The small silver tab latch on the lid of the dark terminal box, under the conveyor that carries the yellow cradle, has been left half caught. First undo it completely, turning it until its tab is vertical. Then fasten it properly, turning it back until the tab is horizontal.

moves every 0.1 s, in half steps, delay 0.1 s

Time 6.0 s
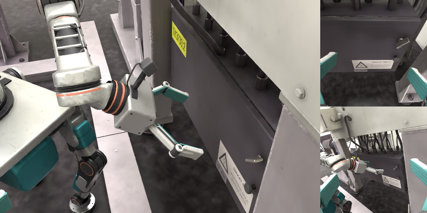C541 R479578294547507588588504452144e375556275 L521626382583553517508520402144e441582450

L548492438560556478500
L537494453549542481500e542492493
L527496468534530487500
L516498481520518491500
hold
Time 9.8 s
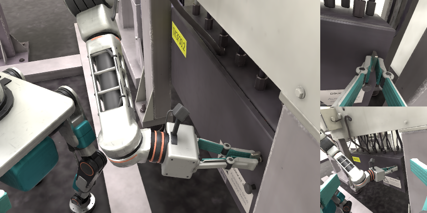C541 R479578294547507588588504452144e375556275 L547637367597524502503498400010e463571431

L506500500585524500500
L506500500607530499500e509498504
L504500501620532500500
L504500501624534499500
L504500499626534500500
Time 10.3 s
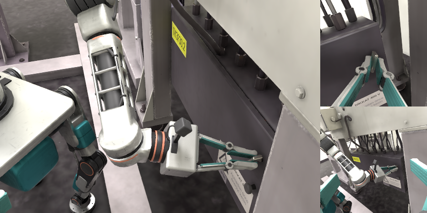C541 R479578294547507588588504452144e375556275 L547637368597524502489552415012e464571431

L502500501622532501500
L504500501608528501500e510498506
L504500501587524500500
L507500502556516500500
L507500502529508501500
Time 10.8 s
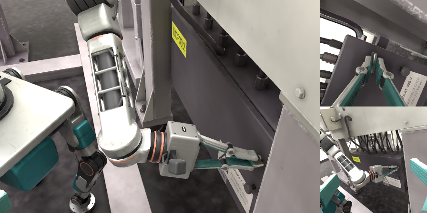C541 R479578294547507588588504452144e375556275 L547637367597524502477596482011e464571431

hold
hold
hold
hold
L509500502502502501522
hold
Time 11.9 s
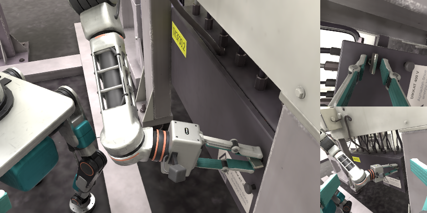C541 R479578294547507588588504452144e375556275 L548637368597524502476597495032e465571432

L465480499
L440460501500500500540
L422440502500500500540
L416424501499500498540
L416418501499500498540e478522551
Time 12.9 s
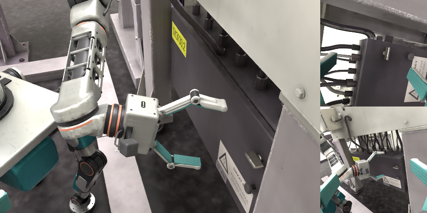C541 R479578294547507588588504452144e375556275 L528619367597525502475597496144e460578447

hold
hold
hold
hold
hold
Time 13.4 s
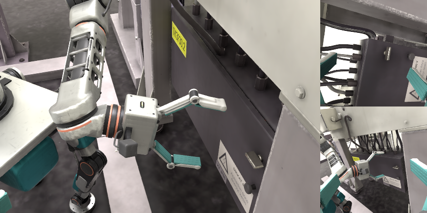C541 R479578294547507588588504452144e375556275 L527619367597524502476597495144e459578446

hold
hold
hold
hold
hold
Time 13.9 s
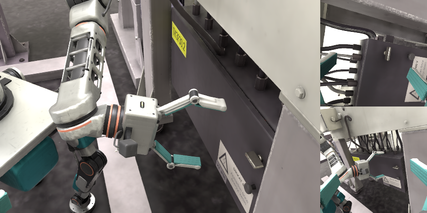C541 R479578294547507588588504452144e375556275 L527619367597524502476597495144e459578446

done
